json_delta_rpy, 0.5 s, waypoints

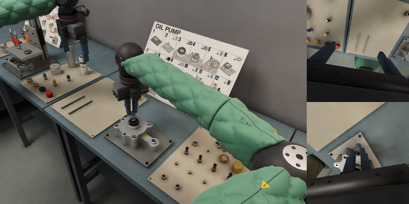R 706 81 854, 0 0 -100, 94 -34 0, 13. L 699 361 982, -1 0 -100, 0 -100 0, 110. Base. Camera 251 -380 1388, 62 50 -61, 64 -77 3

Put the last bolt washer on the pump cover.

{"right": {"position": {"x": -1.8, "y": -0.6, "z": -3.5}, "grip": 0.10}, "left": {"position": {"x": -0.1, "y": -0.3, "z": 0.2}}}
